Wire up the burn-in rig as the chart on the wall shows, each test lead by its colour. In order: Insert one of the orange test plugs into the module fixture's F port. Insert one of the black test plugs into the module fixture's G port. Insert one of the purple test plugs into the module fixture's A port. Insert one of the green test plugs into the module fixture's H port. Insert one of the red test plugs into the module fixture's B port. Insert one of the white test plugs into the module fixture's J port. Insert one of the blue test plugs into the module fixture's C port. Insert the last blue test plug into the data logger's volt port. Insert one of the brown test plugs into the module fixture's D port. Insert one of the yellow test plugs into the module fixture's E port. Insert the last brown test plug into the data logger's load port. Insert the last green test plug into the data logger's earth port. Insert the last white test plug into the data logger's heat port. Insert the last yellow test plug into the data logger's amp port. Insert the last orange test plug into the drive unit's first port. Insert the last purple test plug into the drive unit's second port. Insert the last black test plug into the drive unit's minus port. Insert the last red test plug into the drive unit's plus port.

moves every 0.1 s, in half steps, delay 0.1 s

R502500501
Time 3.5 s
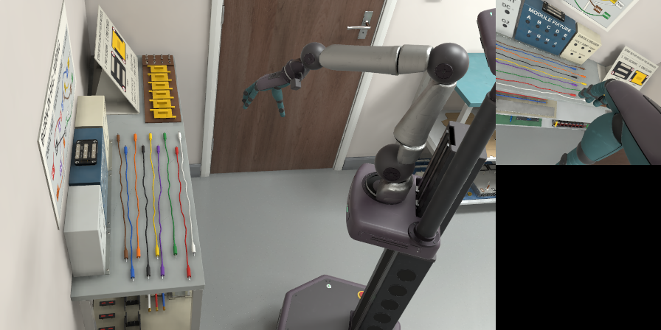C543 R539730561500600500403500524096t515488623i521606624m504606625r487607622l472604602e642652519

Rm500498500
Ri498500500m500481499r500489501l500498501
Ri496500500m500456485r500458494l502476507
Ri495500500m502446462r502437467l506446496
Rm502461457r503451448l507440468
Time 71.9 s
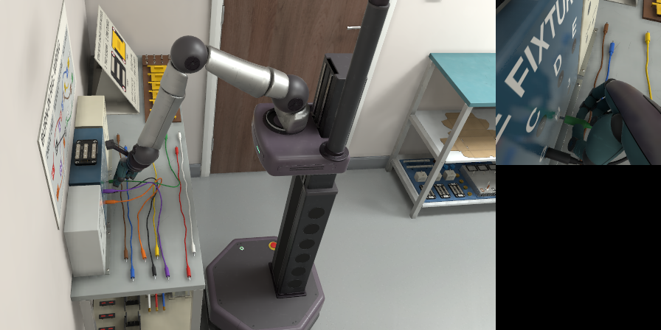C543 R422811546457585471487526596000t517536606i519556607m507545563r490543556l479542551e481680545

R488498497
R485496497
R483496496
R482496495
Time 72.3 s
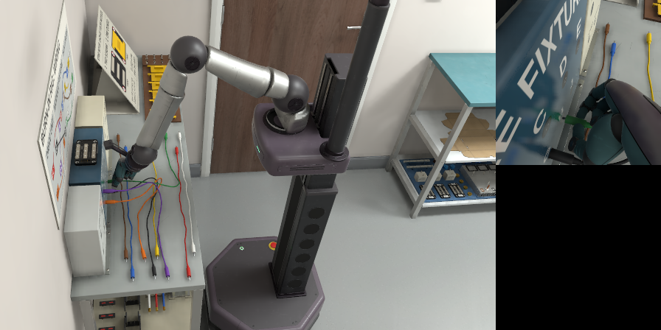C543 R421811546457585471487526596000t516536605i519557608m507545563r490543556l479542551e481680546

R480496494
R480496494
hold
hold
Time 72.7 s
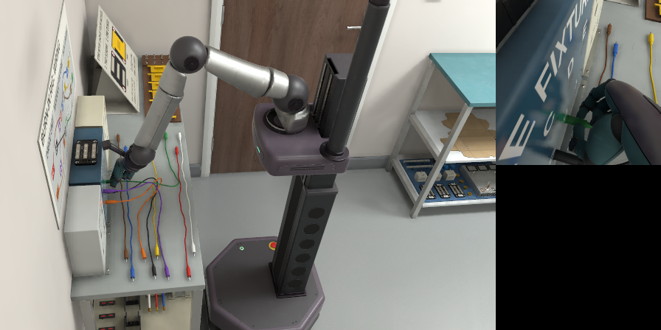C543 R420811545457586471487526596000t516536605i519557608m507545563r490543556l479542551e481681546

hold
R491496499t504514492i503485491
R497498501t501505498i501494498
R499498502t500499500i500501500
R501500503t500497500i500503500
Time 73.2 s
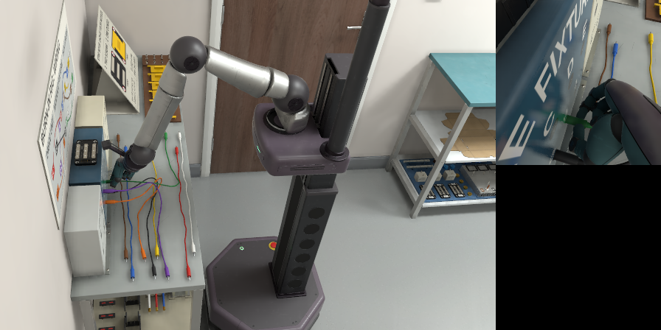C543 R420811545457585471487526596000t516536605i519557608m507545563r490543556l479542551e481681546

R503500502t500495500i499505500
R508500503t501492502i499508500m500499505r500499502l500498502
R516498505t501494501i499506500m500498507r500498506l501497503
R518498505t502498501i500503500m500498508r500499504l500499504
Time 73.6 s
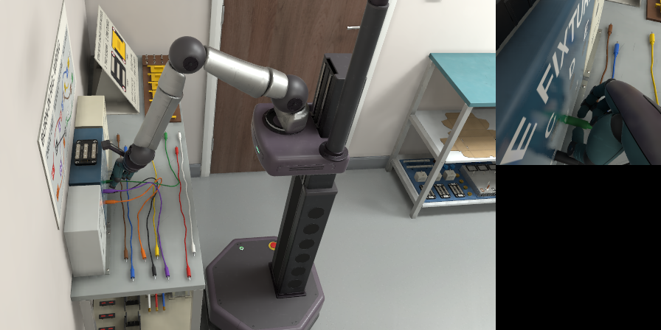C543 R419811546457585471487526596009t516530606i518562608m507545564r490543557l478541551e481680546

R517498504t501501500m500500506l500499503
Rr500500502
Rm500500502l500500502
Rr500500502
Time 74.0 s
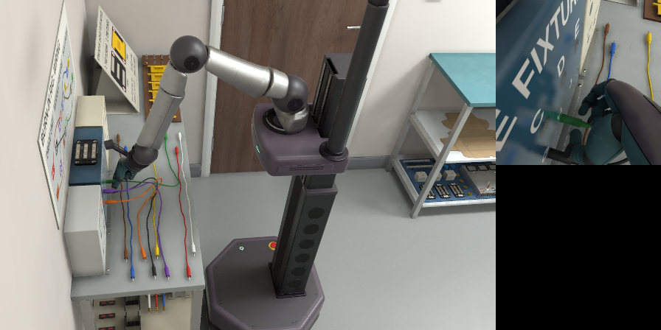C543 R422811546457585471487526596012t517528607i518566608m507544573r490541561l478539556e481679545

Rr500500502l501500502
Rr500500502
R504496505r500500502l500500502
R511484509505494496500l500500502
R521470519512486493500r500499501
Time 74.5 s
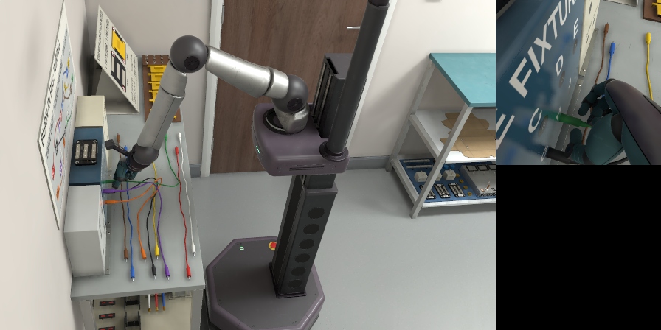C543 R422811546457585471487526596011t517529607i518566608m507543574r490541565l479539559e481679545

R531460530520474492500r500499501
R539460540524468489500
R540468545528462487500
R540478548530460486500
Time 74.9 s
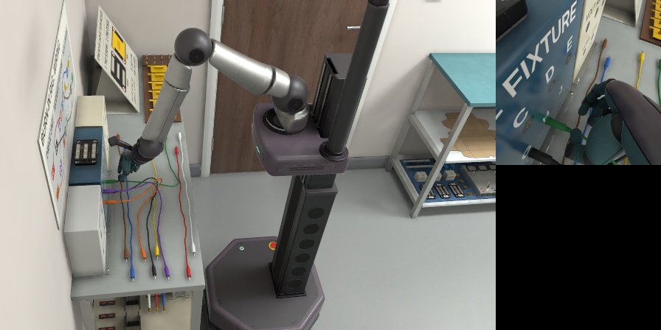C543 R426806550463589474478519596011t517529607i518566608m507543574r490540566l479539560e484674546

R541488551530460486500
R541494554530460486500
R540496555530460486500
R542498556532460485500
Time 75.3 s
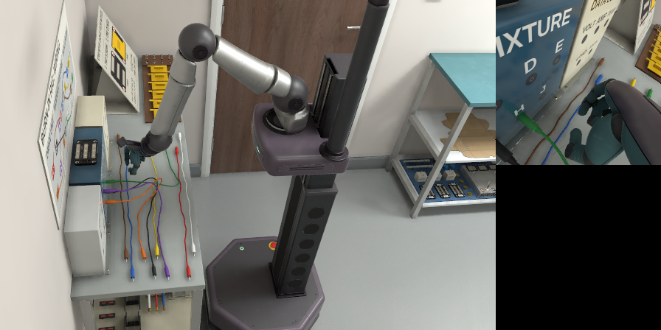C543 R433804559476596484456504590011t517529607i518566608m507543574r490540566l479539560e487670546

R542498556532460485500
R544498557530460486500
R544498557530460486500
R545498558530460486500
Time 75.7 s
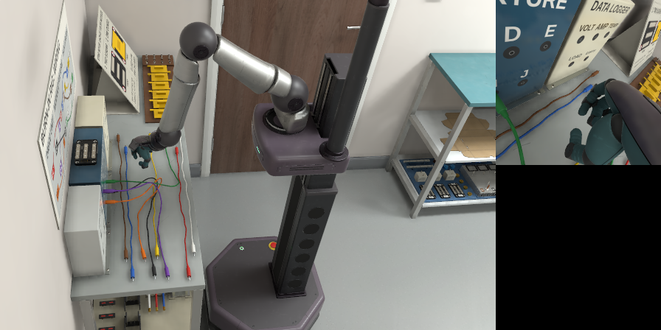C543 R439804566485599495439495579011t517529607i518566608m507543574r490540566l479539560e487669546

R545500558530460486500
R545500558530460486500
R545502558530460486500
R545502558530460486500
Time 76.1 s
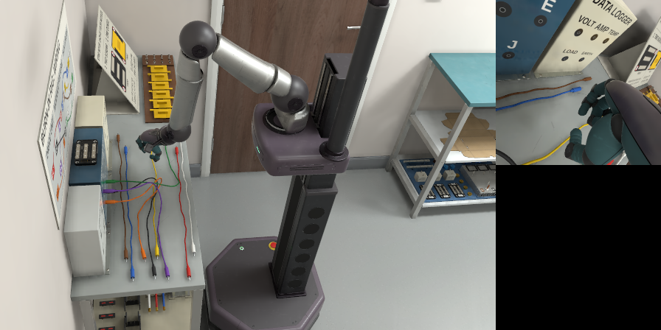C543 R447804577493599511421488560011t517529607i518566608m507543574r490540566l479539560e487669547

R546502557530460486500
R546504557530460486500
R546506557530460486500
R546508554530460486500
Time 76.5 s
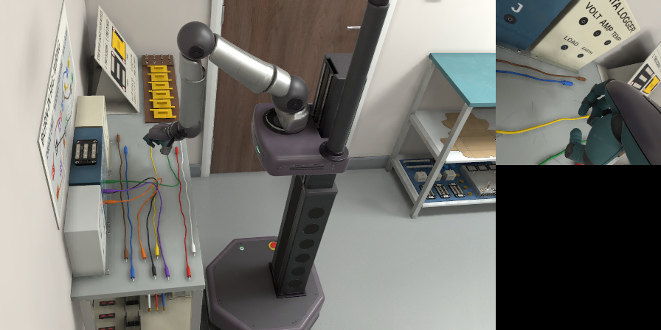C543 R454804587497596526409486540011t517529607i518566608m507543574r490540566l479539560e485671549

R544510553530460486500
R544512553530460486500
R543516552530460486500
R542522549530460486500
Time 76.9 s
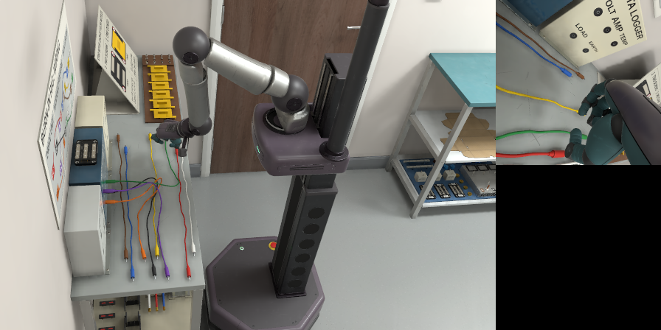C543 R461805596496591541402489516011t517529607i518566608m507543574r490540566l479539560e482675550

R540532545530460486500
R537542541530462486500
R531554532528466487500
R522560524523470491500
